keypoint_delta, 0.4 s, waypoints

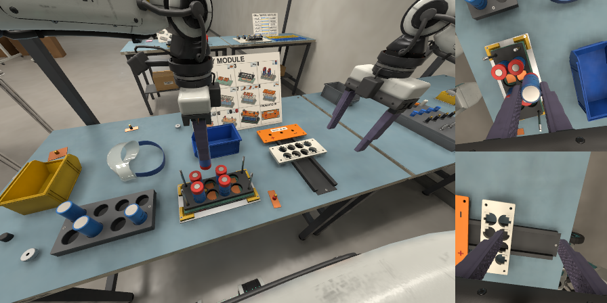R 339 276 340, 0 100 0, 28 0 -96, 92. L -60 268 272, -1 100 -1, -14 1 99, 31. Base. Camera 426, 0 71 70, 100 0 0

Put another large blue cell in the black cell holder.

R500500500 L501539499503499493500500512 B500500500
